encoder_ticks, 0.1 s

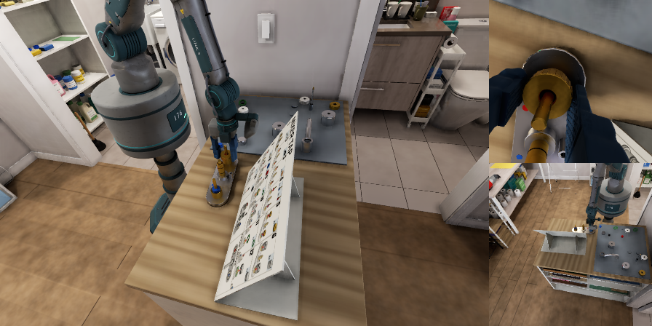R joints 23 45 118 0 17 66, 456 -184 44, 0 0 -100, 100 1 0, 44. Torso joints 305. Base. Camera 694 -761 615, -23 68 -70, 97 24 -8
2315,2559,3393,2048,2241,2801,44,305,0,0,2048

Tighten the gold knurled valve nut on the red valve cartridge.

2319,2559,3392,2031,2240,2922,38,305,0,0,2048
